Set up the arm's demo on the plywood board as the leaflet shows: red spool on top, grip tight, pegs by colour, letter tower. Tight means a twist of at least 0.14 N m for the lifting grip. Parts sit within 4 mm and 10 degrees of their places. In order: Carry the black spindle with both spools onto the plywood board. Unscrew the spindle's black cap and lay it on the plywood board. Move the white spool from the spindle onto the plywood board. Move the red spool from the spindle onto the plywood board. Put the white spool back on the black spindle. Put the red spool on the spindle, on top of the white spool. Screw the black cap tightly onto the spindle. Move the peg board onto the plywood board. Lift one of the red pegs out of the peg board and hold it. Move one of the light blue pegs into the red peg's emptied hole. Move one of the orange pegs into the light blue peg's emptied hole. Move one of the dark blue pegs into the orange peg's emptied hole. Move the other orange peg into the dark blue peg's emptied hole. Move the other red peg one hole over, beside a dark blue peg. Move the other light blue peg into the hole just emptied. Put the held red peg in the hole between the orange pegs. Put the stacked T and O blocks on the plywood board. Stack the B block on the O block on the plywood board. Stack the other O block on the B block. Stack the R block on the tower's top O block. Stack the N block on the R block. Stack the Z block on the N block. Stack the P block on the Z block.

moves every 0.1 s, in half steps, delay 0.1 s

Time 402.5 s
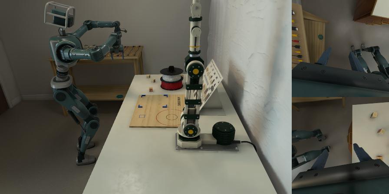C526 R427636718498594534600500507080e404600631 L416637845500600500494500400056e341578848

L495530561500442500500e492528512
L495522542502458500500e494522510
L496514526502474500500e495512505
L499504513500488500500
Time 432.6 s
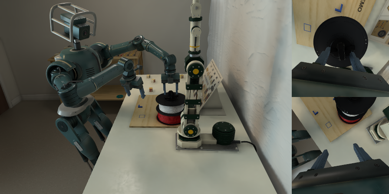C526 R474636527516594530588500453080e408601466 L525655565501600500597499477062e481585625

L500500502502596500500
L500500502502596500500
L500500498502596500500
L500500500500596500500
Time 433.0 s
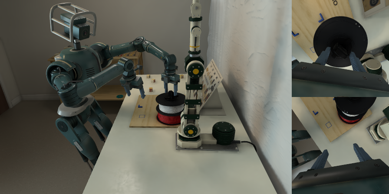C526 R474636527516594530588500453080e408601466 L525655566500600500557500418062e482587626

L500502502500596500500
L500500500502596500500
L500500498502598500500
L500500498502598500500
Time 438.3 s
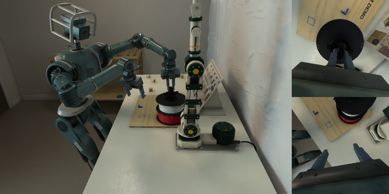C526 R474636527516594530588500453080e408601466 L526647570501600500600499507021e481579629

L525498599502568500500
L527500611500578500500
L526500615500582500500
L525506611502580500500
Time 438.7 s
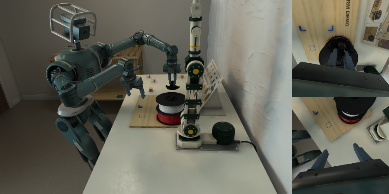C526 R474636527516594530588500453080e408601466 L533647597501600499584499445021e482579649

L524538595502580500500
L520576578502582502500
L517594568502580500500
L517594566502580498500e502542534
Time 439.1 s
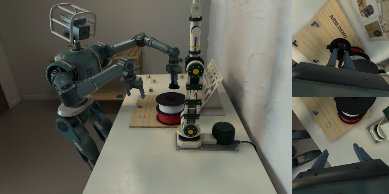C526 R475636527516594530588500453080e408601466 L537663614500600500537500407021e482588662

L517594566502580498500
L516592562500576500500
L513580548500560500500
L507566531500540500500
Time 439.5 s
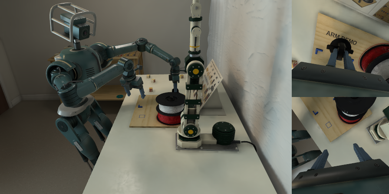C526 R475636527516594530588500453080e408601466 L539681625500600500491500400021e482598667

L503552514502520498500
L503544503
L502530500500500500500
L500518500
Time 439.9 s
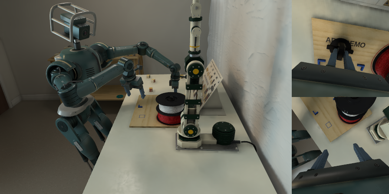C526 R474636527516594530588500453080e408601466 L540690627500600500482500402021e483604666

L500512500
L500512500
hold
L498514500
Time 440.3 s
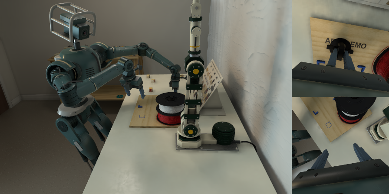C526 R474636527516594530588500453080e408601466 L540691627500600500482500402021e483605665

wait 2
L498514500500500500540
L498514500500500500540
L498512500502500498540
L502500500500500498540
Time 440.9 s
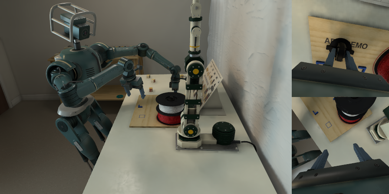C526 R475636527516594530588500453080e408601466 L540693627500600500482500402044e483605665

L500496498500500498540
L500500498
hold
hold
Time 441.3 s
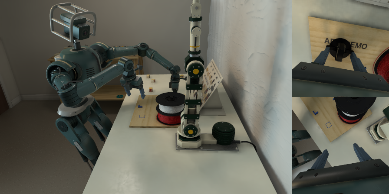C526 R474636527516594530588500453080e408601466 L540693627501600500482500402079e483605666

hold
hold
R507504503 L500488500
R520512508 L500468500
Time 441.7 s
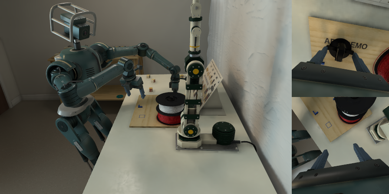C526 R475636527516594530588500453080e409601466 L540692627501600500482500402079e483605666

R540522513 L501454496500508500500
R558530520 L501452485498524498500
R572536527 L502454475495540495500
R583542530 L503460467494554491500
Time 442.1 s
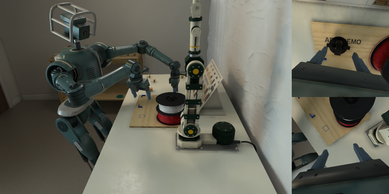C526 R489643532516594530588500453080e419603472 L540680623503600497460498408079e482600668

R587544531 L503464460493562489500
R587544529 L502466456493564489500
R580544529 L502466456494564491500
R574544526 L503466458494564491500e502490491
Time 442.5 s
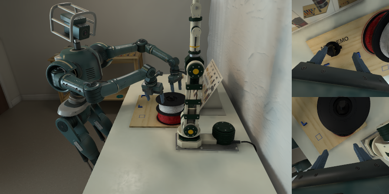C526 R508653539515594530588501453080e433607485 L541673614507599489421499438079e482598668

R553542519 L501468459492564492500e501492494
R525540509 L498466457488566494500e504496489
R506528501 L498464457487566499500e506506482
L498462455488566501500e510508471
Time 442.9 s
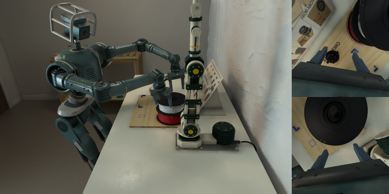C526 R513660540516594530588500453080e437611492 L541665604502597477401498484079e483597665

L497466458488564501500
R500500500 L497468460488564501500
L497470462489564498500
L497472462489562498500
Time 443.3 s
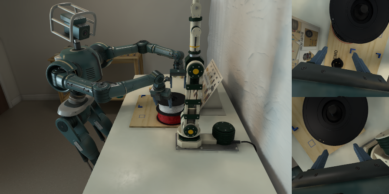C526 R513661540516594530588500452080e437611491 L540658595489595471405499532079e485599656

L496488472492546500500
L498514484496524501500
R500500502 L501524496
hold
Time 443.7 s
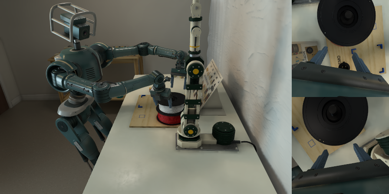C526 R513661541516594530588500452080e437611491 L540660592484594470412500547079e486601649

L500502500
L500500500
hold
R502504500 L500510498
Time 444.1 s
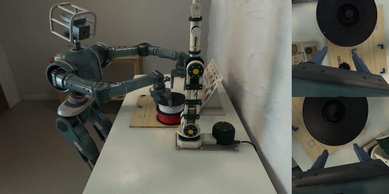C526 R513661541516594530588500452080e437611492 L540660592484594470412500547079e486601649

R505512497 L494526491498500500500
R506522499500498500500 L493536487
R507528505 L493534489
R507524511 L493524489
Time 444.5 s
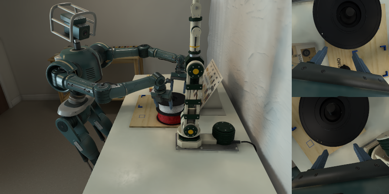C526 R514665541516594530588500453080e438613493 L538667590484594469412500547079e486605649

R507512513 L493514487
R507504515 L493504485
R507502515 L492502483
R507502511 L493500487
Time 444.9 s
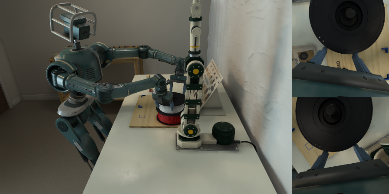C526 R516667544516594530588500453080e439614496 L537668587484594470412500547079e486605648

R504500507502500500500 L496500493
hold
hold
R504486507 L496486493
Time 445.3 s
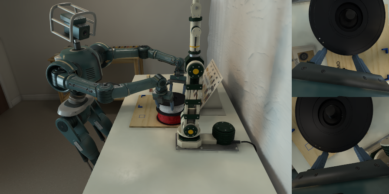C526 R516667544516594530588500453080e439614496 L537668587484594470412500547079e486605648

R504470507 L496470493
R504446507 L494446493
R502428508 L492430494
R502420508 L494422491
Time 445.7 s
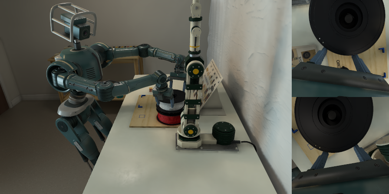C526 R516656544515594530589500453080e440609496 L537657587484594470411500546080e486601649

R502420508 L492422494
R496424519 L489426505
R490436535 L480438521e492462535
R478460558 L471462545e488472564
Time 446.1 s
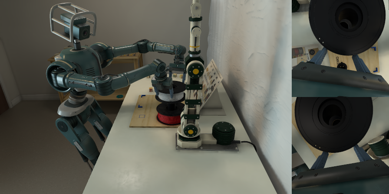C526 R515643547515594530589500454080e440602496 L536645590484594470411500546080e485593653

R469484579 L461486564
R466494586 L457496573
R465496588 L458498575
R463498588 L456500576
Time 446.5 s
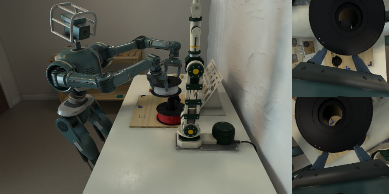C526 R507643563515594530589500454080e442602499 L528644607484594470411500546080e480592672

R465502588502502500500 L458506575
R466512584 L459516573
R467524581 L461526570
R467534579 L462536566
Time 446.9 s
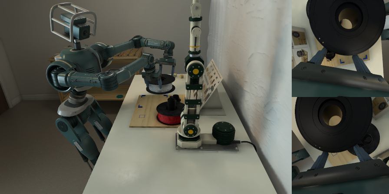C526 R499647581515594529589500454080e445603506 L520648624484594470411500546080e471596689

R468538577 L463542564
R470542575 L463544564
R470542575 L465546561
R472546568e512512542 L468550557
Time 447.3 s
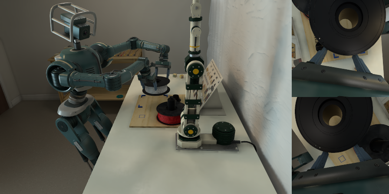C526 R491658598515594529588501453080e448607514 L512660641484594470412500547080e462600700

R475552563503500497500e509518539 L470556550e464512533
R484556545 L479560534
R490560529 L485562516
R495564515 L493566504
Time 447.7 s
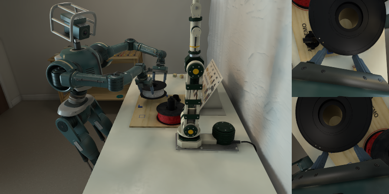C526 R488673605515594529588501453080e449613521 L509674648484594470412500547080e456603705

R500560510 L497562497
R499546506 L497550495
R499532506 L497534495
R500520502 L499520496
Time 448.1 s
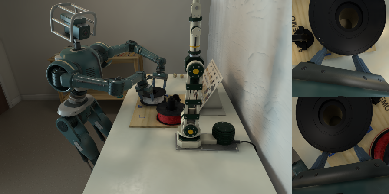C526 R488683605515594530588501453080e448619522 L509685648484594470412500547080e458606703

R498512498 L502514502
R493502489 L507506513
R489494480 L511496522500500500500
R491468477 L511468520
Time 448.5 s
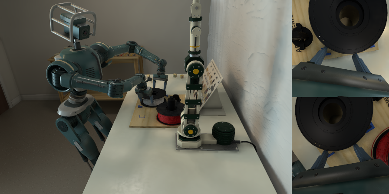C526 R486684603516594530588500453080e447619519 L510686651484594470412500547079e459607703

R496446474 L512446508
R513450448 L523448468
R532468417 L539466430
R547486399 L550482403e565490436
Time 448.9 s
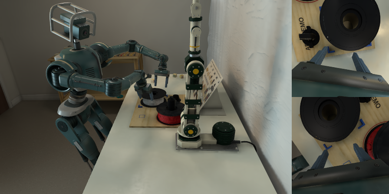C526 R490673588516594531588500453080e445614509 L517675641484594469412500547079e463605699

R552496394 L550494394e569494423
R550500394 L550498394e562500414
R549500392 L549500392e559502407
R551500392 L551498390
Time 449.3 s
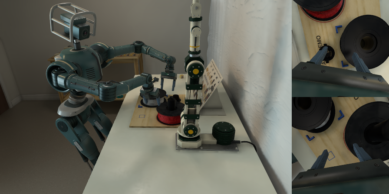C526 R500673568516594531588500453080e440614497 L527675621483594470412500547079e477604680

R551502392 L551498390
R549502399500500502500 L548500397
R546500405 L544502404
R533510431 L533510431
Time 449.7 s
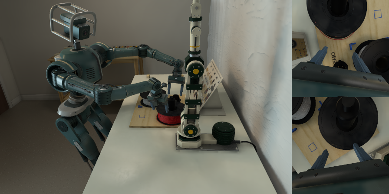C526 R512674543516594531588501453080e437615493 L538675595483594470412500547079e485607655

R520518461 L520518461
R507512486 L509514488
R502504498 L502506498
hold
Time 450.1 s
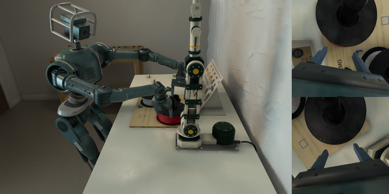C526 R513676540516594531588501453080e437616493 L540678592484594470412500547079e486610647

hold
hold
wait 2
R500498502 L502500502
hold
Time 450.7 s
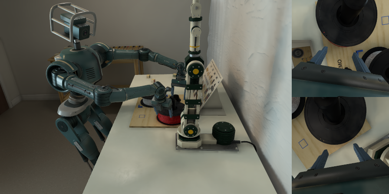C526 R513676540516594531588501453080e437616493 L540678593484594470412500547079e486610647

L500500500
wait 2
R504516501 L496514493
R507532505 L493530485
R506538507 L493536485
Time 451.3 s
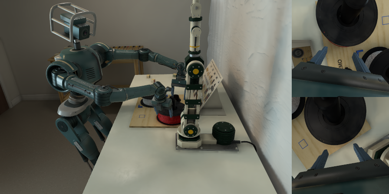C526 R514679540516594531588501453080e438618494 L539681591484594470412500547079e486612646

R504532509 L495530487
R507518511 L493518487
R507506515 L491506488
R507502515 L491502488
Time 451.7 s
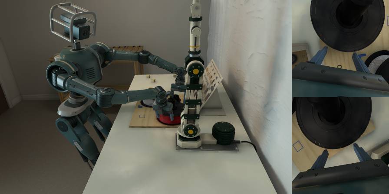C526 R515684542516594531588501453080e439620497 L538685589484594470412500547079e486614644

R507502515 L495502487
R504502509 L495502489
hold
hold
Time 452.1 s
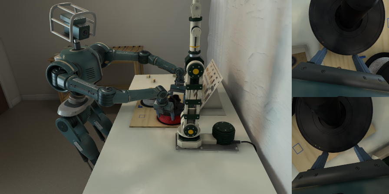C526 R516684544516594530588500453080e440620499 L537685587485594470412500547079e486614644

R504486507 L494488491
R504470507 L494472491
R504444507502500498500 L494446491
R502426508 L494426491
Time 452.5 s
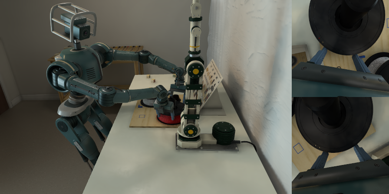C526 R516681544515594530588501453080e440618498 L537683588484594471411500547080e486611646

R502420510 L494420491
R504416507 L494418491
R504414507 L494416491
R504414507 L493414489
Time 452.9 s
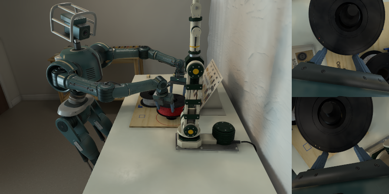C526 R516666544515594530588501453080e440610496 L537667588484594471411500546080e486603648

R504414507 L493414489e498454498
R502414508 L490416490
R494418508502500498500 L482418492498502500500
R483426508502498498500 L468428493498500500500
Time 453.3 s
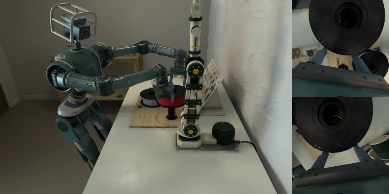C526 R516649544515594529589500454080e440602496 L537650588484594471411500546080e485594649

R459452507502494500500 L439454495496494499500
R436478506504490499500 L409480498496492499500
R428492506504488499500 L397494499496490501500
R425494505504488499500 L395494499496490501500
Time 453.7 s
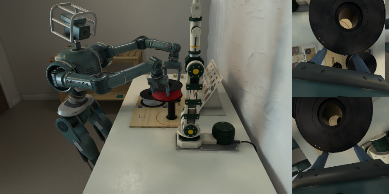C526 R503643543513595530592500461080e434601487 L521644589487595470408500539080e482590665

R424496507504488499500 L393498500496490501500
R424500507504486499500 L393502500496488501500e476488555
R430514506504486499500 L398516501496488501500e478490546
R436530506502484500500 L403532499496486501500e482498537
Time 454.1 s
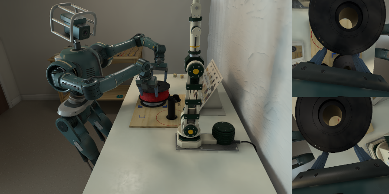C526 R489644543510594532595500470080e425603477 L502646590491594469404500529080e477587677

R446546506502484502500 L412546500496486501500
R452556507504482501500e478522483 L420554500496486501500
R461560507504484499500e480522486 L428558498496486501500
R464564506502484500500e483532489 L434564497498486498500
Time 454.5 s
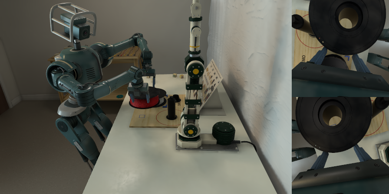C526 R477656543506594533599500483080e420608473 L484658591494594467401500517080e475590682

R473564508502490502500e488534494 L452564497498492498500
R481562508502496502500e494530499 L472562494496498501500
R490562509e494530499 L486564493
R498560509504500499500e499530504 L496562493
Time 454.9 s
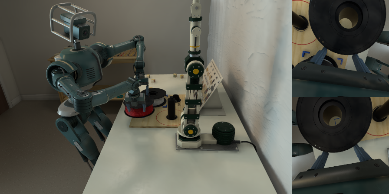C526 R472674543503594533599500490080e418615472 L475675592496594467400499510080e477596680

R500550508 L499548494
R500536508 L499534494
R499524506 L499522494
R500514502 L502514498
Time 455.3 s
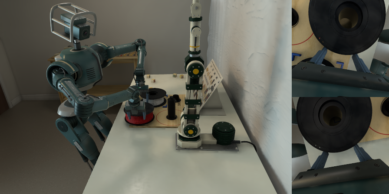C526 R471684543503594533599500489080e417620473 L475685591496594467401500510080e478601678

R499504494 L502512510
R498502480 L503504522
R497478476 L501478524
R499454486 L503454522
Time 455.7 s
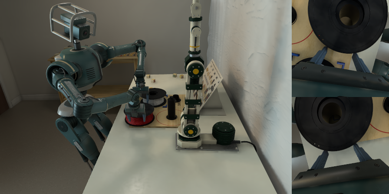C526 R471683540504594534599500489080e415619471 L475684595496594466401500511079e476601682

R506448519500506500500 L520448543500506500500e467474546
R514456554500512500500 L539456571500512500500e450480569
R520474586500516500500 L553474590500516500500e444496570
R524492605498520500500 L561492599502520500500
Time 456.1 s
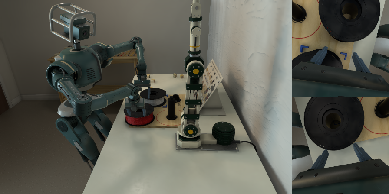C526 R473674547506594534599500483080e422616476 L481675606495594466401500517079e466597696

R526500613500520500500 L569500603502522500500
R526500615500520498500 L567502606500522500500
R526498615500522498500 L567500604500520500500
R527498617500522498500 L566500602502520500500
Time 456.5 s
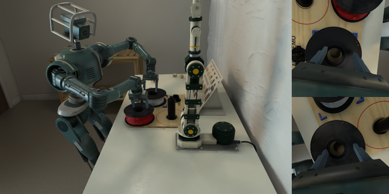C526 R479673572510594532595500468080e437617493 L496675629489594467405500532079e457600704

R526500613502520500500e553494597 L563500596502522500500
R524500605502518500500e542496593 L559500589500520500500
R517508574500514498500 L541510562500514500500
R508516545500508498500 L525518537502508500500
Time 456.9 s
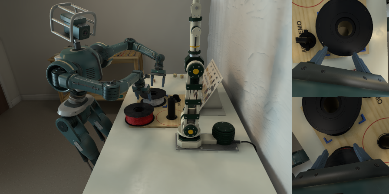C526 R484674596515594530589501455080e446617513 L509675650484594469411500545079e457602705

R506514517 L512514516
hold
R500500500502500500500
hold
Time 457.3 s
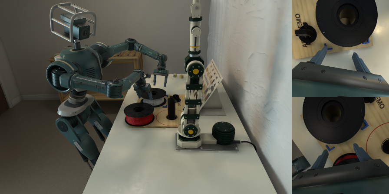C526 R485676600516594530588500453080e447618515 L511678653484594470412500547079e457602704

hold
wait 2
R500502498 L500500498
hold
hold
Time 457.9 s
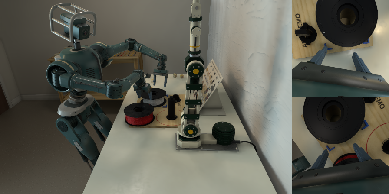C526 R485676600516594530588500453080e447619515 L511678653484594470412500547079e457602704

hold
R503514505 L497514497e502498498
R507528511 L496528491e505496495
R505534513 L495532489500502500500
